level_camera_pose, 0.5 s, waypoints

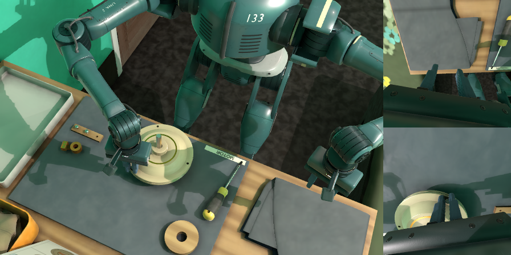R -125 1032 543, 0 100 0, -98 0 22, 10. L 346 913 432, 0 100 0, -77 0 64, 40. Base. Camera 1104, 3 83 55, 100 -4 0
R469758386500600500402500522010 L586728358500600500423500564040 B500500500

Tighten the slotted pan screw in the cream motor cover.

R468758387500600500481500598007
